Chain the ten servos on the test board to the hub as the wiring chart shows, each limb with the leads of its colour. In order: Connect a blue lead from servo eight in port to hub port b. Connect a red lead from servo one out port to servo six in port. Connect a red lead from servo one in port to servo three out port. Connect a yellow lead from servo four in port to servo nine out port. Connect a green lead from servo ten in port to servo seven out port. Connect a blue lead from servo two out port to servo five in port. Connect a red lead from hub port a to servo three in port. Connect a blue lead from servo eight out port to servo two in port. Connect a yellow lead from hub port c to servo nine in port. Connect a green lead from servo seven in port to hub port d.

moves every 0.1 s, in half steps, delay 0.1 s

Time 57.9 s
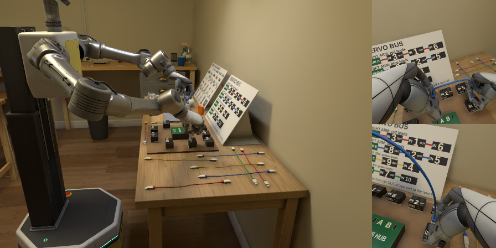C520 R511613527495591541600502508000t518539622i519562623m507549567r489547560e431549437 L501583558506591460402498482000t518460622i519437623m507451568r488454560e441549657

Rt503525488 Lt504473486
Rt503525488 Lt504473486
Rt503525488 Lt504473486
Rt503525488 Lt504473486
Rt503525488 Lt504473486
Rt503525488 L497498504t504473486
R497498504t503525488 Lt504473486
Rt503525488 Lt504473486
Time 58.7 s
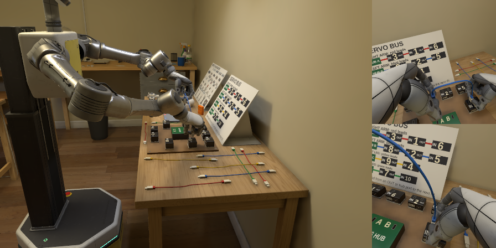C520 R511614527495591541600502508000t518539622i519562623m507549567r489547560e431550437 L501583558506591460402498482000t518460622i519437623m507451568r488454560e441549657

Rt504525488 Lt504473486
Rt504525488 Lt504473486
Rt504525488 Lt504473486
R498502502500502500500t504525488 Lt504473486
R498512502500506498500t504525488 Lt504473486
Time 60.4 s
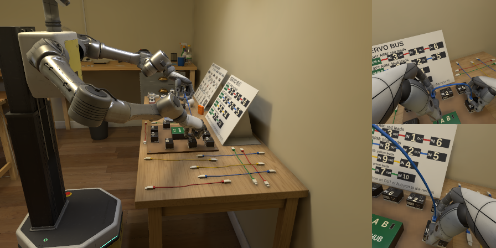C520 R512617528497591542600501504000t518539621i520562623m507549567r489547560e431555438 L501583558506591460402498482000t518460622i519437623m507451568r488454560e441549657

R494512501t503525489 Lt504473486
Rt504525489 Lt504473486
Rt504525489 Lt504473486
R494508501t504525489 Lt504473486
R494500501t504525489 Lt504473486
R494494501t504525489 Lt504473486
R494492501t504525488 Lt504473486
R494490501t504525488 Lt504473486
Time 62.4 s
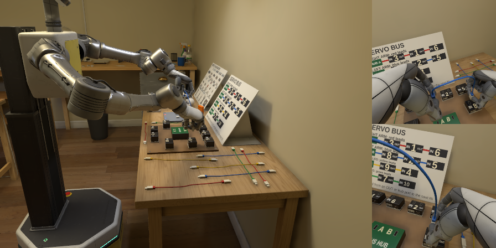C520 R511605527497591542600501504000t518539622i519562624m507549567r489547560e431547436 L500580558506591460402498482000t518460622i519437623m507451568r488454560e441547657

R495400507 L497466506t504473486
R490410517 L492458511504500501500t504473486
R484424530502498500500 L489450519508500501500t504473486
R480440542504496501500 L486442528510502501500t504473486
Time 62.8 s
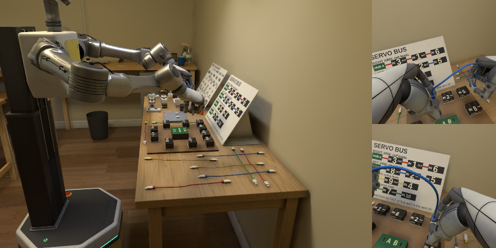C520 R510586529497591542600501504000t518539622i519562624m507549567r489547560e432535435 L500573559506592460402498482000t518460622i519437623m507451568r488454560e442542658

R473456553506496501500 L483434538514502502500t504473486
R467472568508496501500 L478426548518502504500t504473486
R462486578508496499500e528518530 L475420553520502505500t504473486e495420526
R459494583508496499500 L472414559522504503500t504473486
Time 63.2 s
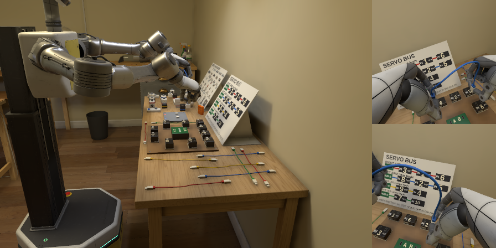C520 R505577541496589546600501507000t518539622i519562624m507549567r489547560e437534439 L496559568504595471402499483000t518460622i519437623m507451568r488454560e441527663

R457498585510494499500 L472412561522504503500t504473486
R456498587510494501500 L472410561524504503500t504473486
R457500583510496501500 L472414557524504505500t504473486i504524486
R460498577508496499500 L475422553522504505500t504473486
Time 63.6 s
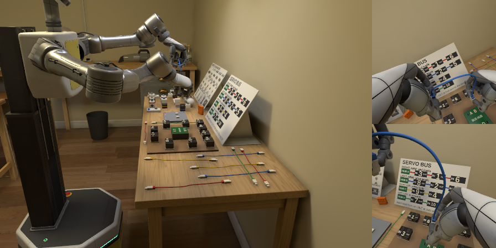C520 R497576557494586551600501510000t518539622i519562624m507549567r489547560e442540445 L492544579502599483401500485000t518460622i519437623m507451568r488454560e439515667

R465500566508496499500 L478434548518502504500t504473486
R473498555506496499500e520520535 L481444540514502502500t504473485
R478500542504498501500 L484458528512502502500t504473485
R484498526504498501500 L489472519508500501500
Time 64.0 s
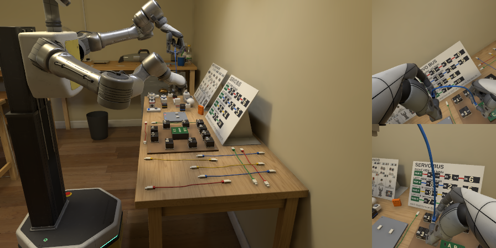C520 R490576571493583555599500512000t518539622i519562624m507549567r489547560e447546453 L488530589500600496401500487000t518460622i520437624m507451568r488454560e435503670

R490500515 L495482509504500501500
hold
L498496502502500500500
L496500501
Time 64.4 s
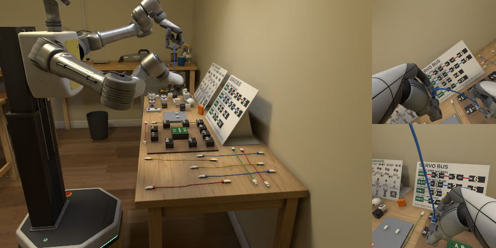C520 R489576574492582557599500513000t518539622i519562624m507549567r489547560e448548456 L487526592500600499401500487000t518460622i520437624m507451568r488454560e434500671

hold
Rt504524489i505476485
Rt504523489i504477485
Rt502513495i502486493
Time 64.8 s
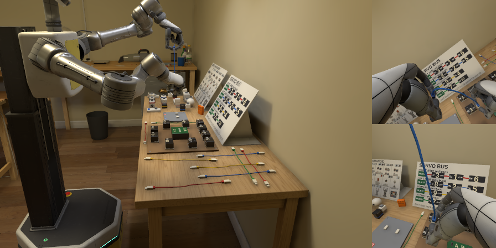C520 R489576574492582557599500513000t518539622i519562624m507549567r489547560e448548456 L486526592500600500401500487000t518460622i520437624m507451568r488454560e434500671

R498498500t500501500i501499500
R498496500t500499500i501500500
Ri501501500
R496496499t500501499i500499499
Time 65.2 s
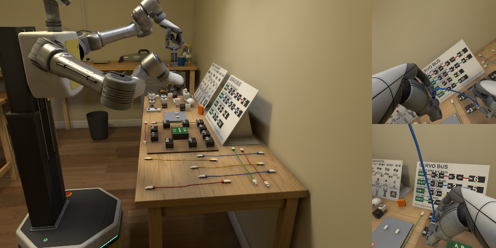C520 R489576574492582557599500513003t518538622i519563624m507549567r489547560e448548456 L486526592500600500401500487000t518460622i520437624m507451568r488454560e434500671

R496496497498500500500i500499499
R497492494494500499500t500498500i500502500
R495486489488500498500t499493500i499508499m500499503r500499503
R492482485484500496500t498489500i498511499m500499506r500499505
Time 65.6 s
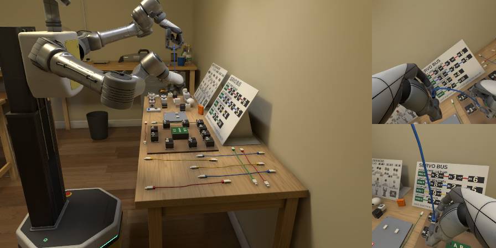C520 R488575573493584554599500513005t517536622i519565624m507549568r489547560e448545456 L486526592500600500401500487000t518460622i520437624m507451568r488454560e434500671

R490478483482500496500t499492500i499507499m500499506r500499506
R492482483482500498500t499497500i499502500m499500507r500499506
R496484487486500500500m499500506r500498505
R497490494490500499500m500499505r500498504
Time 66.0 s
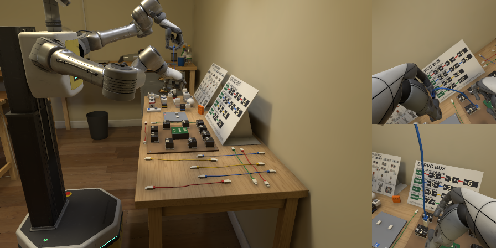C520 R487572570495589546599499513017t516527622i518574623m507548575r489545567e450539456 L486526592500600500401500487000t518460622i520437624m507451568r488454560e434500671

R496494497496500499500m500500502
Rm500500501
Rm500500501
hold
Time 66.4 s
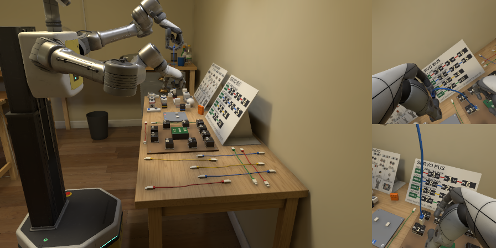C520 R487571569495591542599500513017t516528622i517574623m507547579r489543571e450537456 L486526592500600500401500487000t518460622i520437624m507451568r488454560e434500671

hold
hold
hold
hold
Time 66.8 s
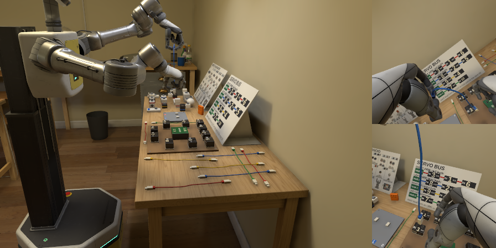C520 R487571569495591542599500513017t516528622i517574623m507547580r489543571e450537456 L486526592500600500401500487000t518460622i520437624m507451568r488454560e434500671

hold
hold
hold
hold
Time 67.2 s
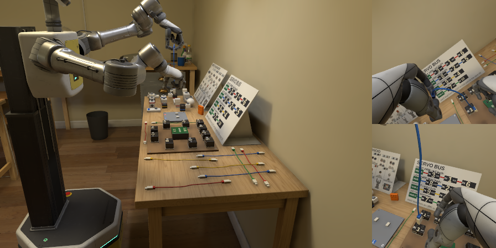C520 R487571569495591542599500513017t516528622i517574623m507547580r489543571e450537456 L486526592500600500401500487000t518460622i520437624m507451568r488454560e434500671

hold
hold
hold
hold
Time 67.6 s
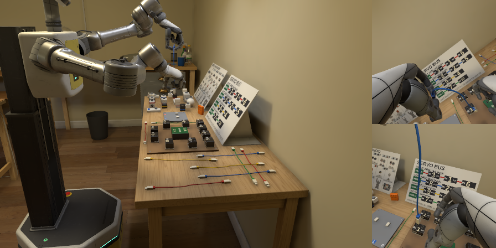C520 R487571569495591542599500513017t516528622i517574623m507547580r489543571e450537456 L486526592500600500401500487000t518460622i520437624m507451568r488454560e434500671

hold
hold
hold
R499502508496502499500
R500506516494502501500
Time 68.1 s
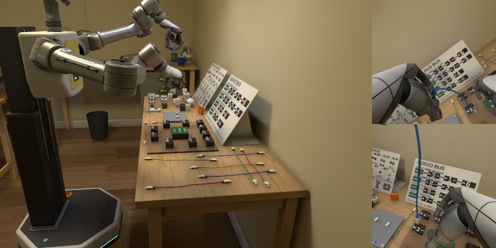C520 R487571569495591542599500513017t516528622i517574623m507547580r489543571e450537456 L486526592500600500401500487000t518460622i520437624m507451568r488454560e434500671

R498510530490504501500
R497514536488504500500 L498498502
R497514540490504501500
R495512536e521498543
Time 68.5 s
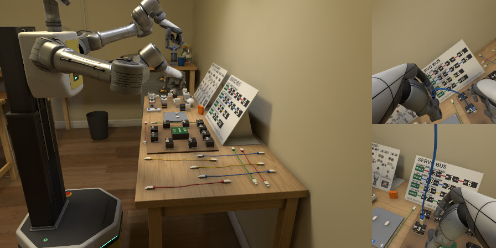C520 R487574573495593537599501510017t516528622i517574623m507547580r489543571e454537464 L486526592500600500401500487000t518460622i520437624m507451568r488454560e434500671

R495508526e512500528
R496502514498500498500e508502519
R497500506
R498500502500500500500
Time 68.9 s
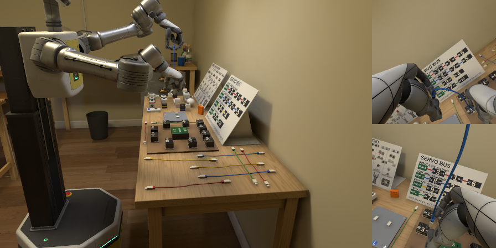C520 R487576579495594534600502509017t516528622i517574623m507547580r489543571e457537470 L486526592500600500401500487000t518460622i520437624m507451568r488454560e434500671

hold
hold
hold
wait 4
R496498501502504500500
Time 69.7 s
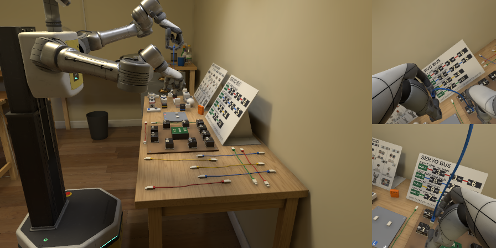C520 R487576579495594534600502509017t516528622i517574623m507547580r489543571e458538470 L486526592500600500401500487000t518460622i520437624m507451568r488454560e434500671

R495498505502506498500t500501500i500499500
R495498505502506498500t501504500i501496500
hold
Rt501504500i501495500
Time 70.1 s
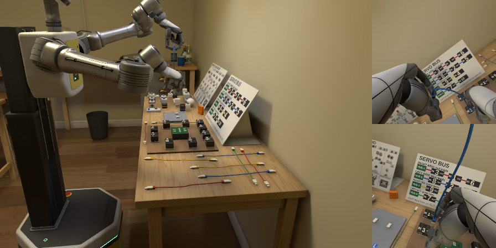C520 R487576580497593536600501506012t516531622i518571623m507547580r489543571e458539471 L486526592500600500401500487000t518460622i520437624m507451568r488454560e434500671

Rt501504500i500496500
Rt501504500i500496500
Rt501504500i500496500
Rt500504500i500495500
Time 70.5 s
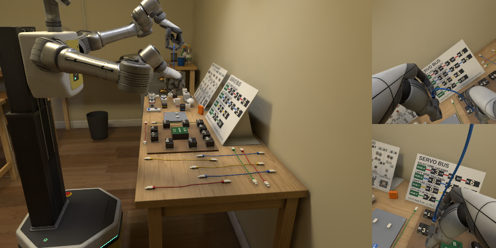C520 R487576580497593536600501506006t517535622i518567623m507547580r489543571e458539471 L486526592500600500401500487000t518460622i520437624m507451568r488454560e434500671

Rt500504500i500495500
Rt501504500i501495500
Rt501508497i502491495m500500499r500500499
Rt502518493i504482489m500500497r500500497
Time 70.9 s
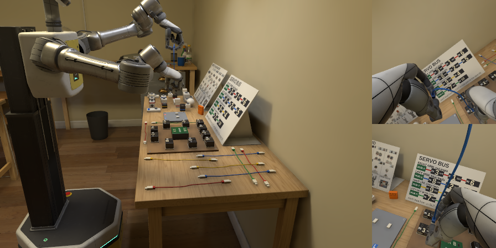C520 R487576580497593536600501506001t518538622i519563624m507547580r489543571e458539471 L486526592500600500401500487000t518460622i520437624m507451568r488454560e434500671

Rt503526488i505476483m500500496
Rt503525488i505477485m500500496r500500497
Rt503526488i505476485m500500497r500500497
Rt503526488m500500497r500500497 Lt507473486
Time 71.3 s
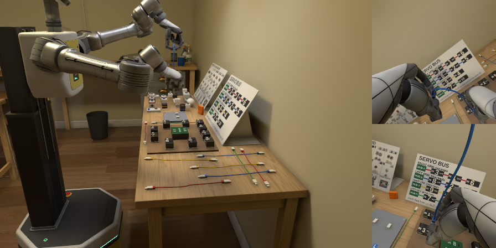C520 R487576580497593536600501506000t518539622i519562623m507547575r489543567e458539471 L486526592500600500401500487000t518460622i520437624m507451568r488454560e434500671

Rt503526488m500500497r500500497
R498498498t503526487m500500497r500501497 Lt507473485i504524485
R503500490t503526487m500500497r500501497 L501506494498500500500t507473485
R509500477t503526487m500500497 L504514484494500499500t507473485
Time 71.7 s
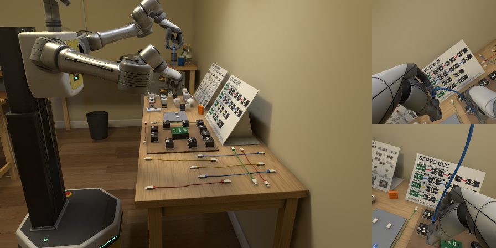C520 R487576579497593536600501506000t518539622i519562623m507547571r489544563e458539471 L486526592500600500401500487000t518459622i519437623m507451568r488454560e434500671

R518502456502500500500t503526487m500501497r500501498 L510530471490498499500t507473486
R527502435t503526487 L515544460486498498500t507473486
R537504416502498500500t503526487m500501499r500502499 L519558448480498497500t507473486e518548486
R543506405504498501500t503526487 L522568442478496497500t507473486e521558481
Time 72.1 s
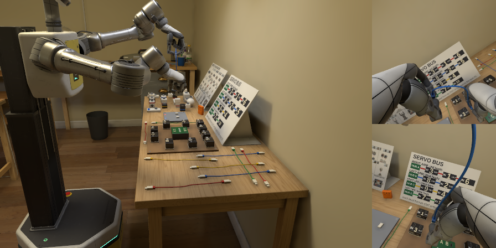C520 R491577570497593536600501506000t518539622i519562623m507548568r489545561e454539463 L489533585500600492401499486000t518460622i519437623m507451568r488454560e437505669

R543508399t503526487 L524570441476496495500t507473486
R543504401504500501500t503526487e449478427 L524572439476496495500t507473485
R545504403t503526487 L524570441476498495500t507473485
R545506403502498500500t503526487 L524572443476498497500t507473486
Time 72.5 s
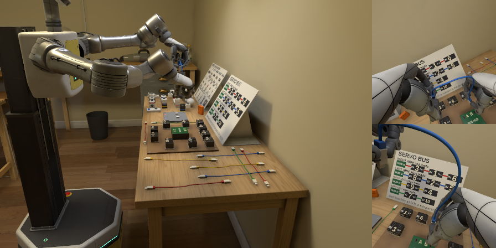C520 R502579547496592539600502507000t518539622i519562623m507548568r489547560e441534443 L495550571503597475401499484000t518460622i519437623m507451568r488454560e442521663

R540514410502498500500t503526487 L521572446476496497500t507473486
R535524420t503526487 L518574452478496495500t507473486
R526544439502500500500t503526487 L515576464484498496500t507473486
R517564460t503526487 L509578477490498497500t507473486e495564489
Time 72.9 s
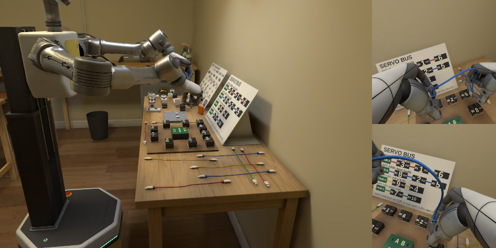C520 R510584530495591540600502508000t518539622i519562623m507548568r489547560e433533435 L500565560505592462402498482000t518459622i519437624m507451568r488454560e443536658

R509582481t503526487 L504574488494498497500t507473486e492552497
R501592494t503526487 L500570498t507473486
R496588501t503526487e499556510 L498556502498500500500t507473486
R496578501t503526487e500548512 L498542502t507473486
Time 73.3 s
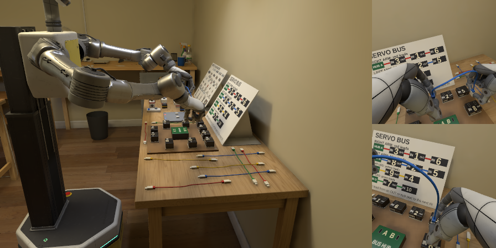C520 R511602527494591540600503509000t518539622i519562623m507548568r489547560e432543436 L501579558506591460402498481000t518459622i519437624m507451568r488454560e442545657

R498560502t504526487 L496522501t507473486
R498544502t504526487 L498508502t507473486
R497526504t504526487 L498500502t507473486
R496516501t504526487 Lt507473486
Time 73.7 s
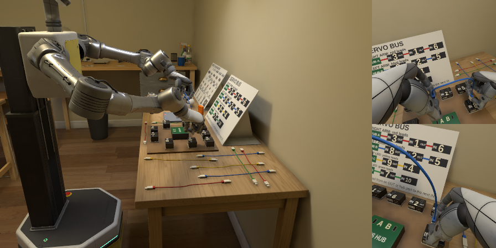C520 R511612527494591540600502508000t518539622i519562623m507548568r489547560e432548437 L501582558506591460402498481000t518459622i519437624m507451568r488454560e441548657

Rt504526487 Lt507473486
R498500502t504526487 Lt507473486
Rt504526487 Lt507473486
Rt504526487 Lt507473486
Rt504526487 Lt507473486
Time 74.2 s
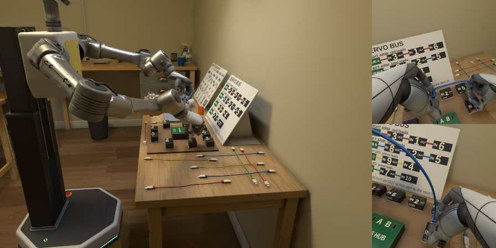C520 R511613527495591540600502508000t518539622i519562623m507548568r489547560e431550437 L501582558506591459402498481000t518459622i519437624m507451568r488454560e441548657

Rt504526487 Lt507473486
Rt504526487 Lt507473486
Rt504526487 Lt507473486
Rt504526487 Lt507473486
Rt504526487 Lt507473486
Rt504526487 Lt507473486
Rt504526487 Lt507473486
R499502504500504498500t504526487 Lt507473486
R499512504500510498500t504526487 Lt507473486
R497518504500510500500t504526487 Lt507473486
R498512502t504526487 Lt507473486
R498508502t504526487 Lt507473486
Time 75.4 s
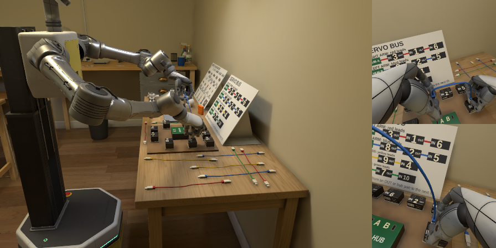C520 R511616528497591541600502503000t518539622i519562623m507548568r489547560e431554438 L501582558506591459402498481000t518459622i519437624m507451568r488454560e441548657

R496508501t504526487 Lt507473486
R496512501t504526487 Lt507473486
R498514502500500500500t504526487 Lt507473486
Rt504526488 Lt507473486
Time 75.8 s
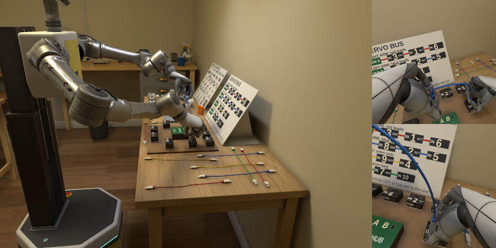C520 R511616528498591541600501503000t518539621i520562623m507548568r489547560e431555439 L501582558506591459402498481000t518459622i519437624m507451568r488454560e441548657

R496514501t504526488 Lt507473486
R496514501t504526488 Lt507473486
R496514501t504526488 Lt508473486
R496514501t504526488 Lt508473486
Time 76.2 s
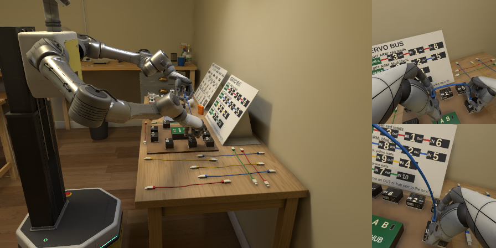C520 R512617528498591541600501503000t518539621i520562623m507548568r489547560e431556439 L501582558506591459402498481000t518459622i519437624m507451568r488454560e441548657

Rt504526488 Lt508473486
Rt504526488 Lt508473485
Lt508473485
Lt508473486
R496506501 Lt508473486
R496500501 Lt508473486
R496498501t502513495i502487494 Lt508473486
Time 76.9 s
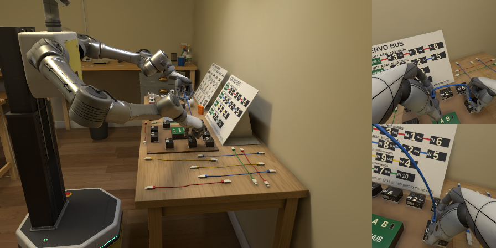C520 R512618528498591541600501503000t518539621i520562623m507548568r489547560e431556439 L501582558506591459402498481000t518459622i519437624m507451568r488454560e441548657

Rt500500499i500499500 Lt508473486
Rt500499500i499500500 Lt508473486
R496496501i500501500 Lt508473486
R496492497i500499499 Lt508473485
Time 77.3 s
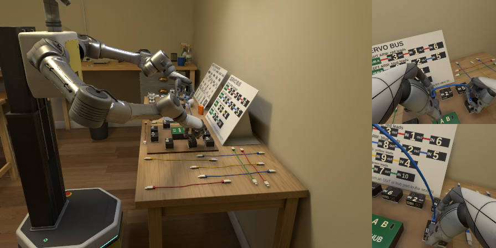C520 R511617528497591541600502503002t518538621i519564624m507548568r489547560e431555439 L501582558506591459402498481000t518459622i519437624m507451568r488454560e441548657

R499482492i500499499 Lt508473485
R500468482t500497500i500501499 L498498500t508473486
R501454474t499493500i500507499m500499504r500499503 L496498497t508473486
R503440464t499493500i499507500m500499507r500499506 L497498492t508473486
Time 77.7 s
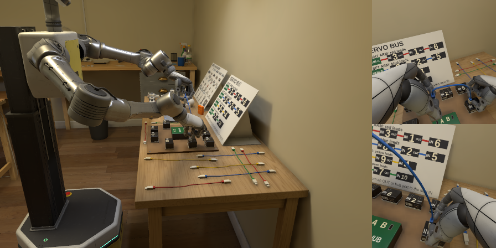C520 R512613525497591541600502503004t517536621i519565623m507548568r489547561e430551436 L501582558506591459402498481000t518459622i519437624m507451568r488454560e441548657

R503428458t499496501m500499508r500499506 L498498482t508473486
R504414454m500500507r500499506 L501498474t508473486
R505406448r500498504 L500500466t508473486
R505406444m500500503r500498503e481416475 L500510468t508473486
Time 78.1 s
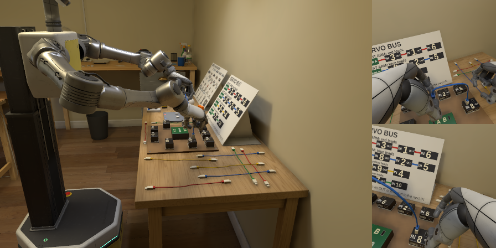C520 R513598516498591541600501503012t516531622i518572623m507547578r489545569e426537430 L501582553506591459402498481000t518459622i519437624m507451568r488454560e443548652

R506414440t500499500r500499502 L500528472500500498500t508473485
R506426436 L500554482t508473485
R507442434 L499578492t508473486e492544487
R506456438 L498590498t508473486
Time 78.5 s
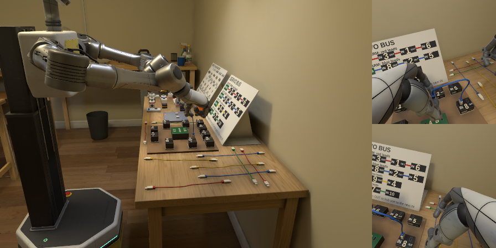C520 R514582503498591541600501503013t516530622i518572623m507547580r489543571e420523425 L502590548506591460402498481000t518459622i519437624m507451568r488454560e442554647

R504468450500500500500 L498590500t508473486
R502478466 L496578501t508473486
R500488482 L498560502t508473486
R499494496 L498542502t508473486e493520495
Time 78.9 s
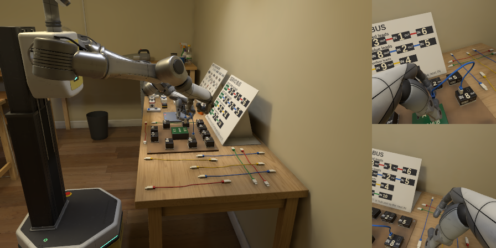C520 R516577494498591541600501503013t516530622i518572623m507547580r489543571e417519423 L502606548506591460402498481000t518459622i519437624m507451568r488454560e440562646

L498526502t508473486
L497512504t508473486
R498498502 Lt508473486
Lt508473486
